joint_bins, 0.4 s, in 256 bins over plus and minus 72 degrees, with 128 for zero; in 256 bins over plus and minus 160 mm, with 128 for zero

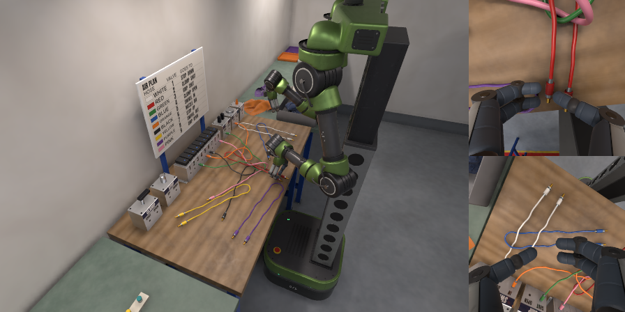R joints -5 -10 136 -40 -106 -142, 359 -277 201, -15 -10 -98, -58 82 1, 26, tips 0 -22 129, 12 21 130, -12 21 130. L joints -33 -33 123 32 -83 102, 208 89 25, 4 12 -99, -33 -93 -13, 16, tips 0 17 129, 12 -16 130, -12 -16 130. Torso joints 707. Base. Camera -28 1096 969, 34 -71 -62, -91 -41 -3

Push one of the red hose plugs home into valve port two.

128 128 128 128 128 128 53 128 128 128 128 128 128 128 128 128 127 129 122 127 133 127 32 128 128 128 128 128 128 128 128 128 128 128 128 128
